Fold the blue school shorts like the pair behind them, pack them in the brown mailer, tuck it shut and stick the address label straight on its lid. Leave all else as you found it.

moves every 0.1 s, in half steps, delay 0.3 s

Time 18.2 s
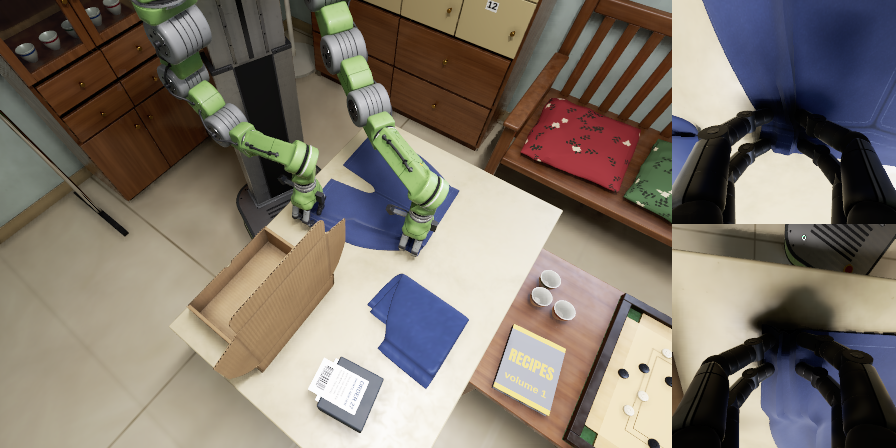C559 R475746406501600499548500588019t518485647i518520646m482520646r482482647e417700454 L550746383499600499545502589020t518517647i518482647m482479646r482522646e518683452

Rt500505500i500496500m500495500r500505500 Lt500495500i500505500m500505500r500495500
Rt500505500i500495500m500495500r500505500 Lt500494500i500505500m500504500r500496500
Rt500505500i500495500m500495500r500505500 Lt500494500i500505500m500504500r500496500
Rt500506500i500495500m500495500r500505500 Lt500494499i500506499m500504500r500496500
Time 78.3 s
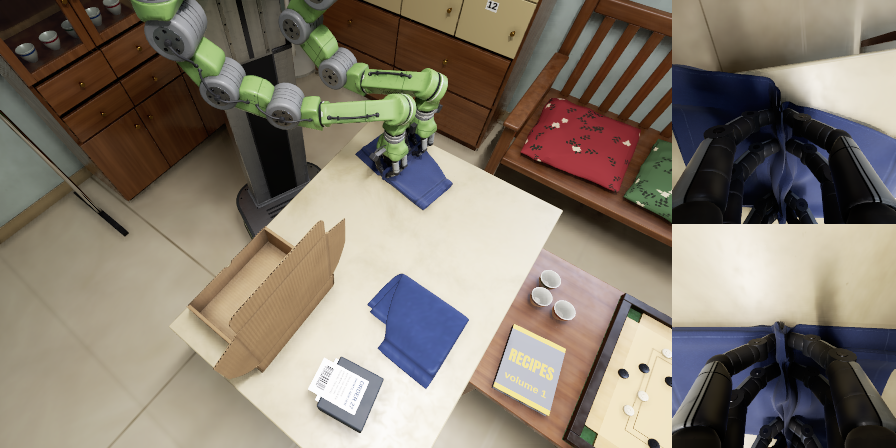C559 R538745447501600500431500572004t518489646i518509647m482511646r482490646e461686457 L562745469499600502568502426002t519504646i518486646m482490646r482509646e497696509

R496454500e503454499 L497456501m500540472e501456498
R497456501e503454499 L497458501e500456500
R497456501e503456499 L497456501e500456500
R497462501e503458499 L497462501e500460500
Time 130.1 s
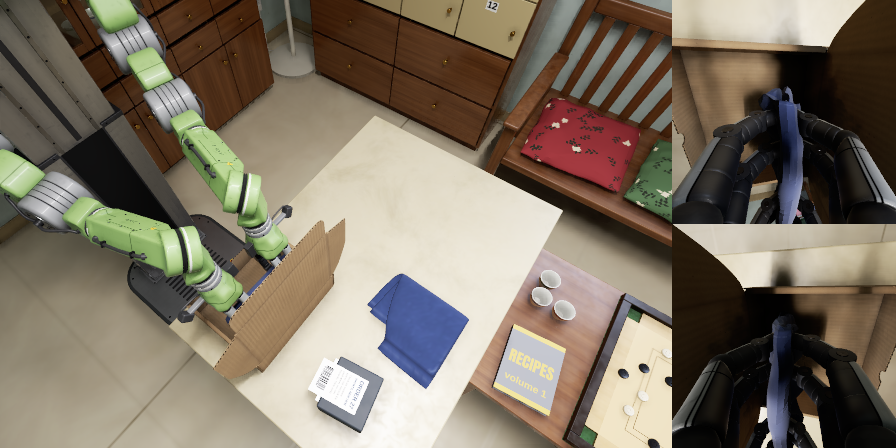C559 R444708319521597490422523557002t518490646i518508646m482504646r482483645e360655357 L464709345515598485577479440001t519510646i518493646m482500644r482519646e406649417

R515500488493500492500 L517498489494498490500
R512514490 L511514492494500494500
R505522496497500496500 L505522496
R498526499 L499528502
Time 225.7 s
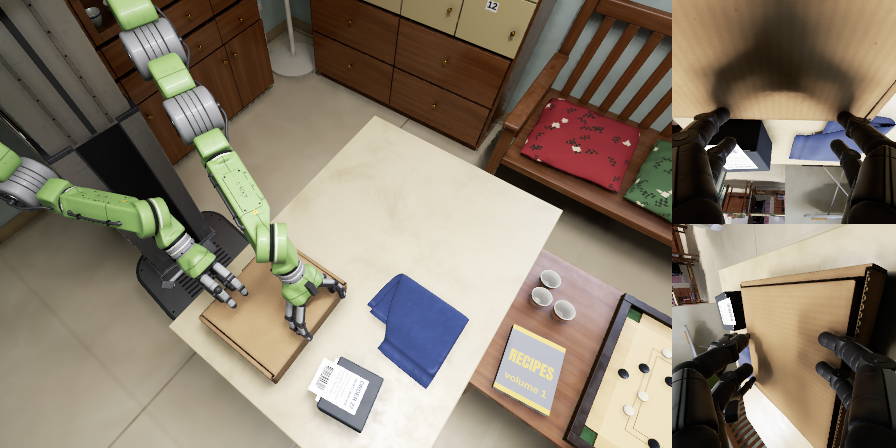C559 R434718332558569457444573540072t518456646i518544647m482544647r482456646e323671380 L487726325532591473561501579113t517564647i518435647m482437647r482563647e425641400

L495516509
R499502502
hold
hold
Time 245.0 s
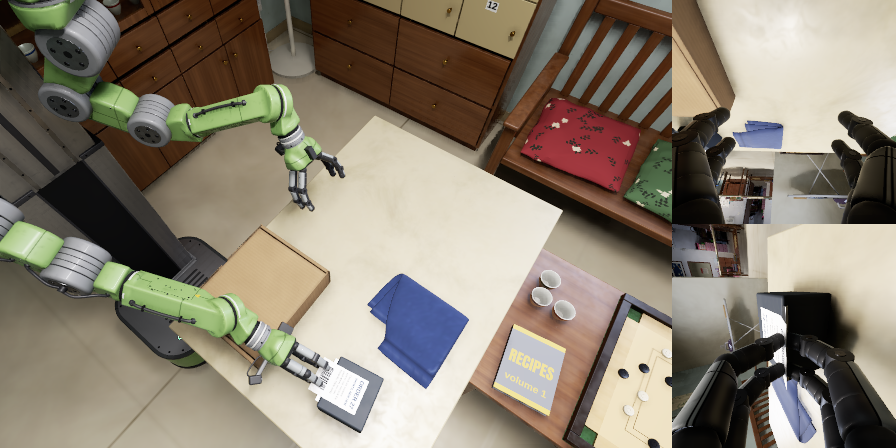C559 R487728289580545461459589519000t518495646i518506646m482506646r482494646e365676332 L487705400538587469562501579113t518564646i518436646m482436647r482564647e386666423

R498484499
R497486501
R500486500
R501488498
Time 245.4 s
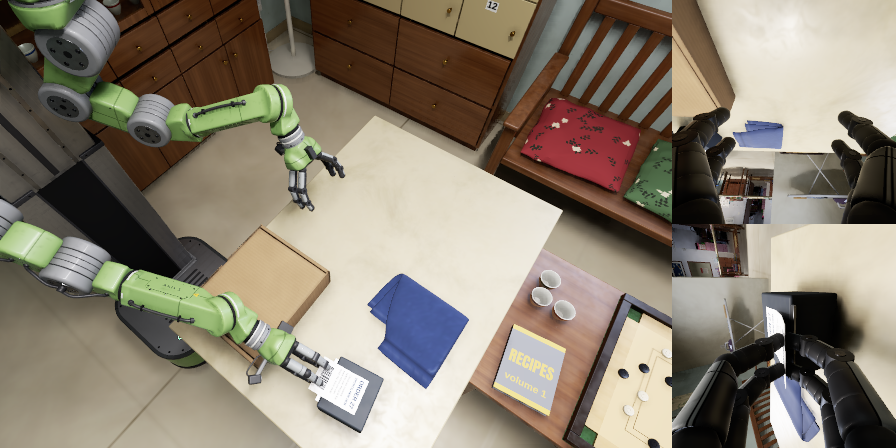C559 R488726289580545461459589519000t518495646i518506646m482506646r482494646e365676332 L487705400538587469562501579113t518564646i518436646m482436647r482564647e386666423

R500488496
R500486496
R499486497
R501486498
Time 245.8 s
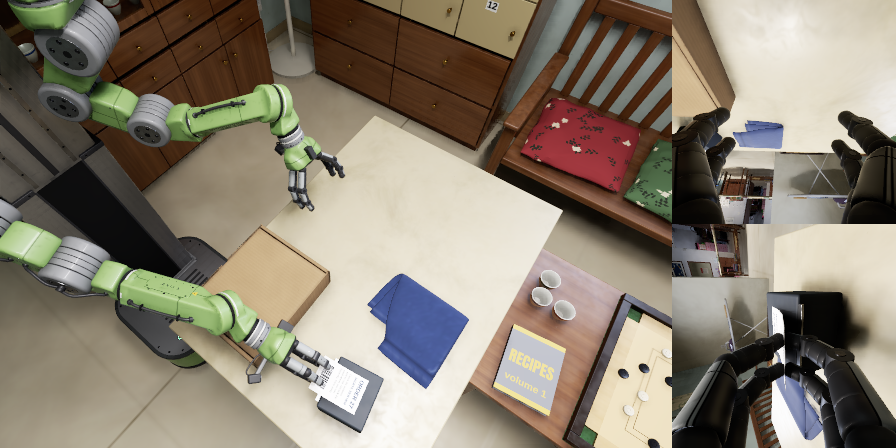C559 R488723289580545461459589519000t518495646i518506646m482506646r482494646e365676332 L487705400538587469562501579113t518564646i518436646m482436647r482564647e386666423

R501486498
R501486498
R501486498
R501486498
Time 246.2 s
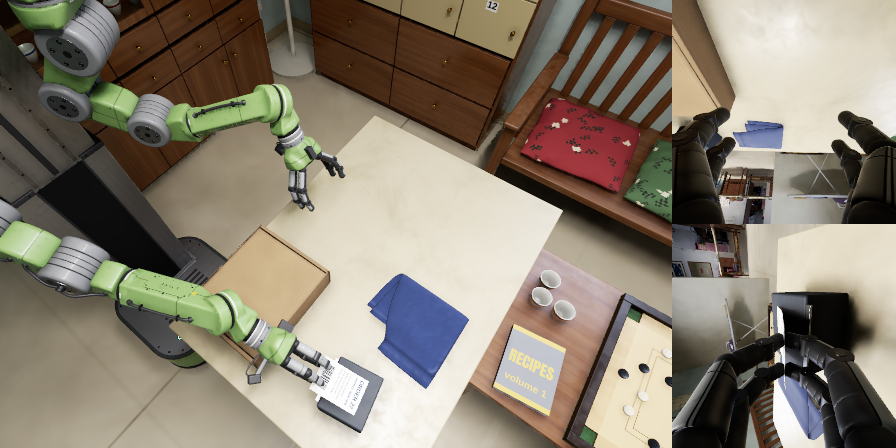C559 R489721289580545461459589519000t518495646i518506646m482506646r482494646e365676332 L487705400538587469562501579113t518564646i518436646m482436647r482564647e386666423

R501484498
R499486497
R499486497
R499488497
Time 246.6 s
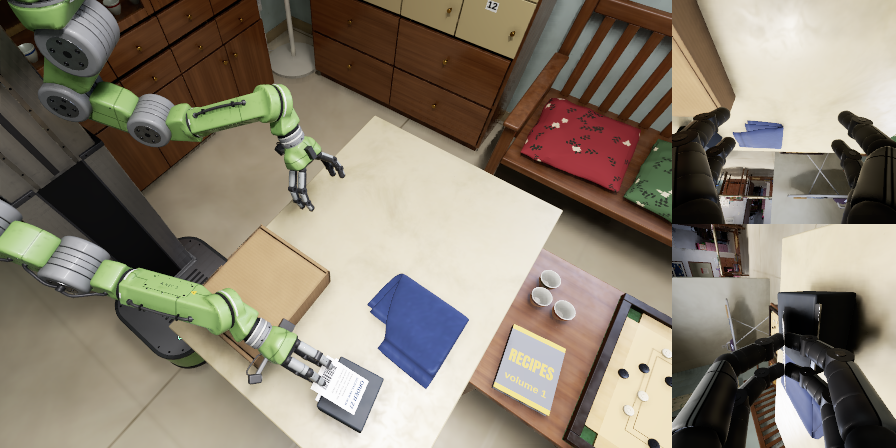C559 R490718288580545461459589519000t518495646i518506646m482506646r482494646e365675332 L487705400538587469562501579113t518564646i518436646m482436647r482564647e386666423

R500488500
R500486500
R500486500
R500490500
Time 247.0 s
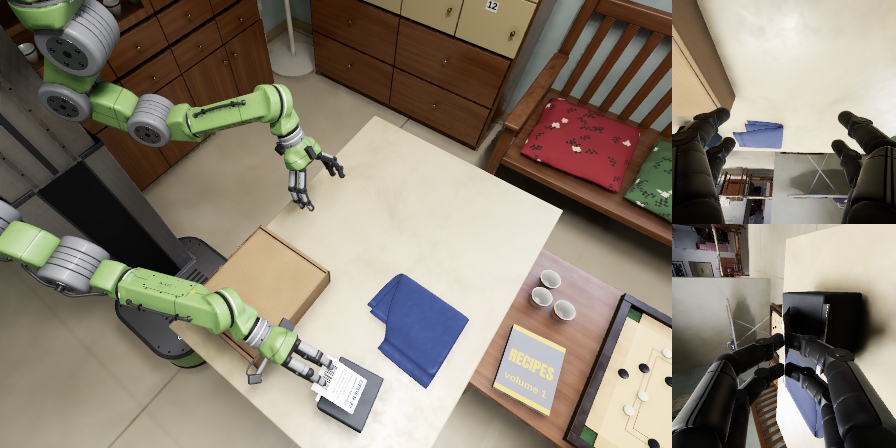C559 R490716288580545461459589519000t518495646i518506646m482506646r482494646e366675332 L487705400538587469562501579113t518564646i518436646m482436647r482564647e386666423

hold
hold
hold
R489484503
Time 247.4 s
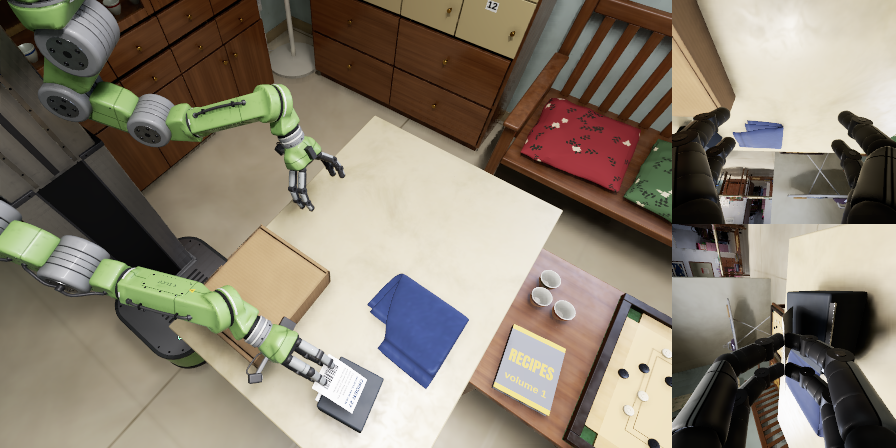C559 R491714288580545461459589519000t518495646i518506646m482506646r482494646e366674332 L487705400538587469562501579113t518564646i518436646m482436647r482564647e386666423

R481472510500502500500
R470466523501504498500
R462468534501504498500
R453476545500504500500
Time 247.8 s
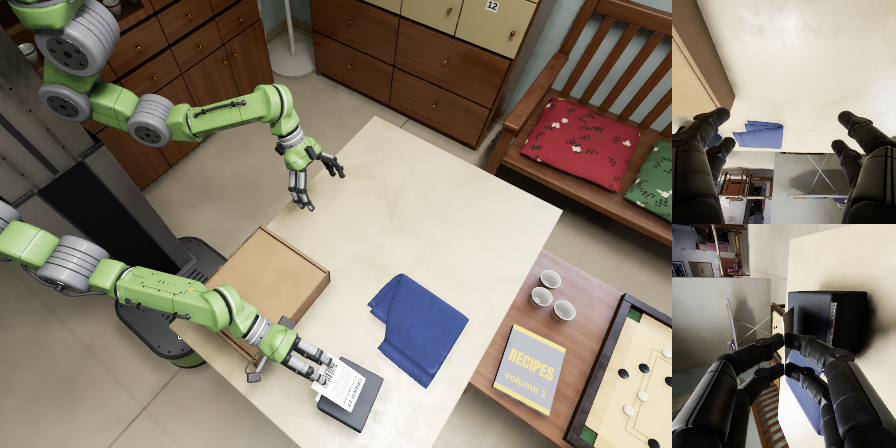C559 R490712288580545461459589519000t518495646i518506646m482506646r482494646e365675332 L487705400538587469562501579113t518564646i518436646m482436647r482564647e386666423

R451482551498506499500
R450492553
R453496554500504500500
R455498555500504500500
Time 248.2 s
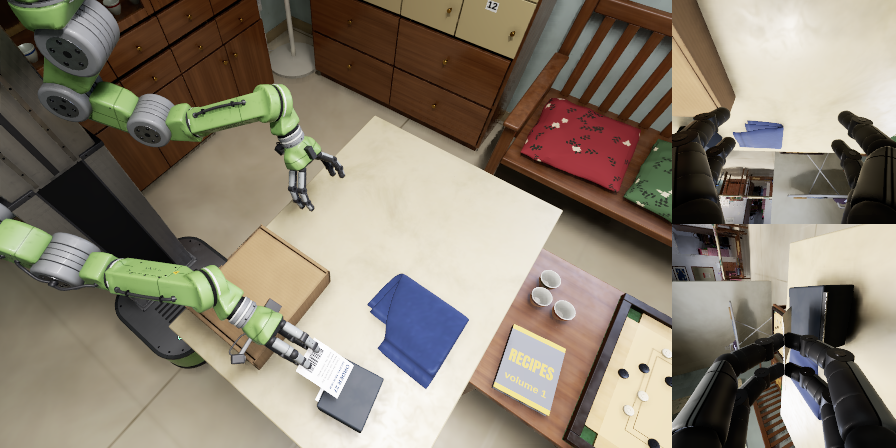C559 R481707296579545459460589521000t518495646i518506646m482506646r482494646e357679336 L487705400538587469562501579113t518564646i518436646m482436647r482564647e386666423

R456498558500506500500
R454500557
R455500555500504500500
R453502554500504500500
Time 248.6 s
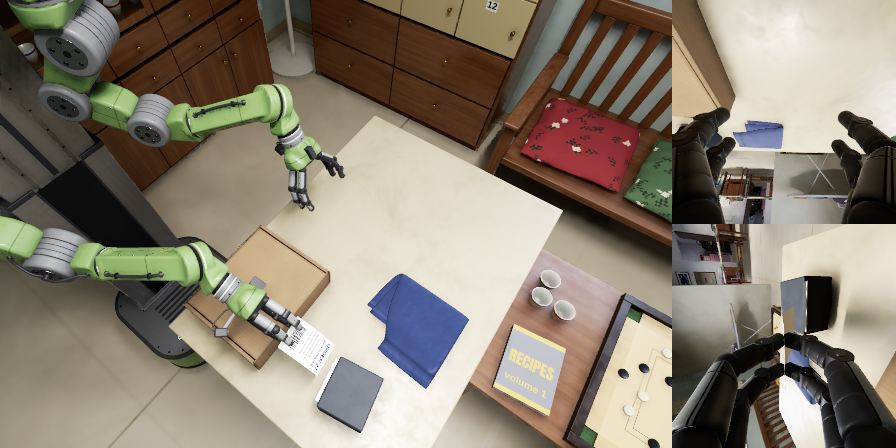C559 R472706308578545456461589522000t518495646i518506646m482506646r482494646e347684342 L487705400538587469562501579113t518564646i518436646m482436647r482564647e386666423

R455502555500506500500
R454500557
R456498558502504501500
R454502557502504501500
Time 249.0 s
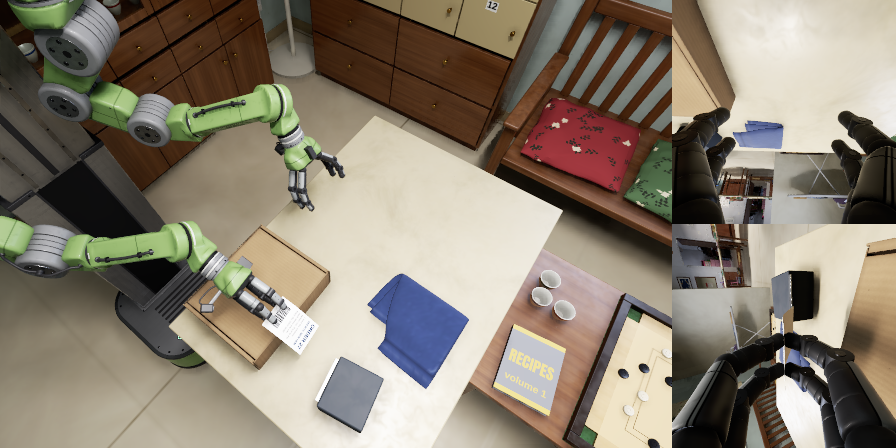C559 R462706319576545454461589523000t518495646i518506646m482506646r482494646e339686345 L487705400538587469562501579113t518564646i518436646m482436647r482564647e386666423

R453504559500506500500
R453510559
R455512555500504500500
R456516549502504501500
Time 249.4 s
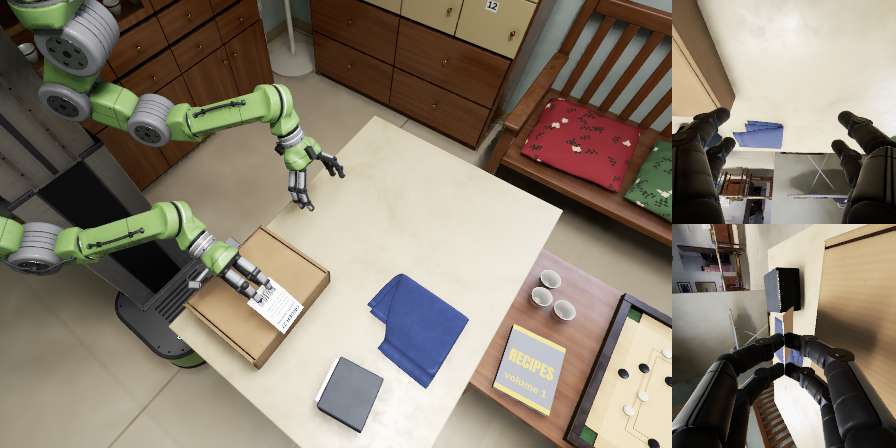C559 R453707331575546452462589525000t518495646i518506646m482506646r482494646e332688348 L487705400538587469562501579113t518564646i518436646m482436647r482564647e387666423

R456518545501504503500
R467518532
R478514520
hold
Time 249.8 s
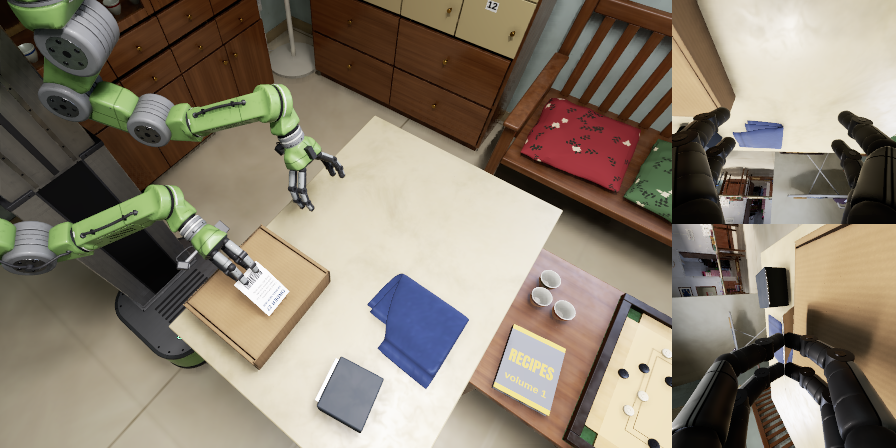C559 R444709342573546450462589526000t518495646i518506646m482506646r482494646e326689349 L487705400538587469562501579113t518564646i518436646m482436647r482564647e387666423

R495502502
hold
hold
R499500497
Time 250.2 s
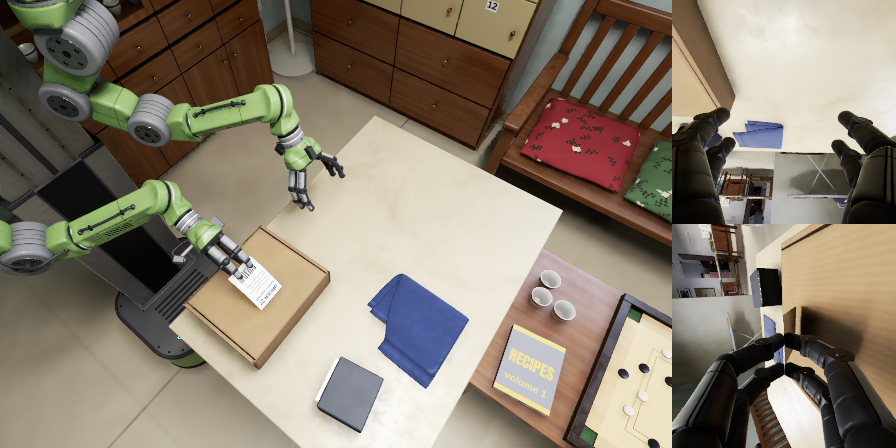C559 R440712346572547449462588526000t518495646i518506646m482506646r482494646e324689349 L487705400538587469562501579113t518564646i518436646m482436647r482564647e387666423

R503502495
R502506496
R498510499
R495512502
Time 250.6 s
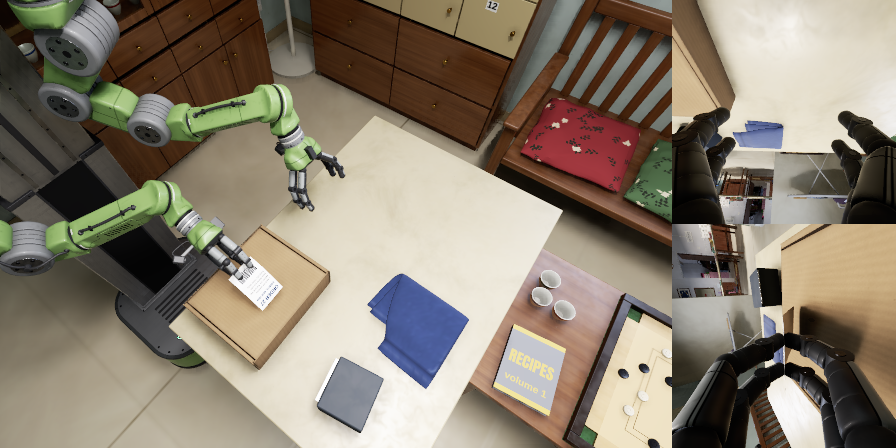C559 R440712345572547449461588526000t518495646i518506646m482506646r482494646e324689349 L487705400538587469562501579113t518564646i518436646m482436647r482564647e387666423

R492510502
R488510505
R486510506502500501500
R488510505
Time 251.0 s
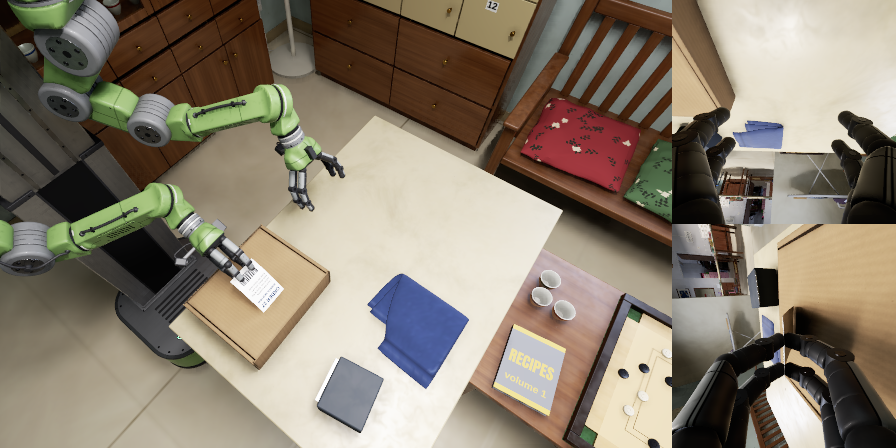C559 R441715345572547449461588527000t518495646i518506646m482506646r482494646e324690349 L487705400538587469562501579113t518564646i518436646m482436647r482564647e387666423

R489508503
R491510504
R491512504502500501500
R493514505
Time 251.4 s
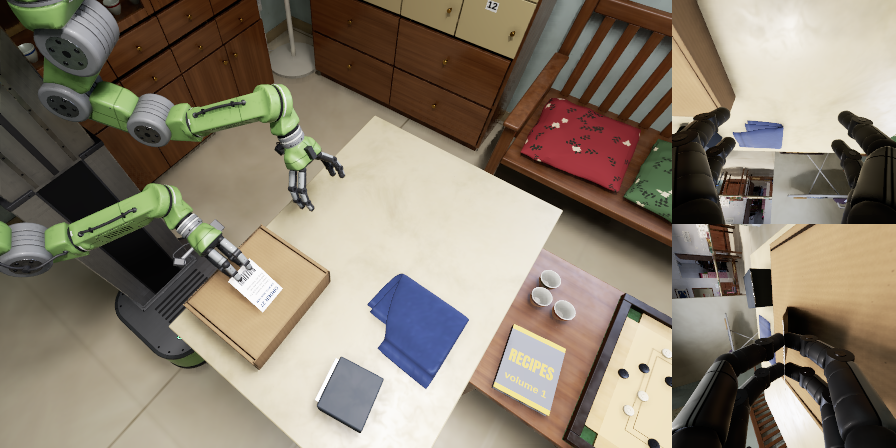C559 R439717346572548450461588527000t518495646i518506646m482506646r482494646e323690348 L487705400538587469562501579113t518564646i518436646m482436647r482564647e387666423

R494512503501500503500
R495512502
R495510502
R495510502
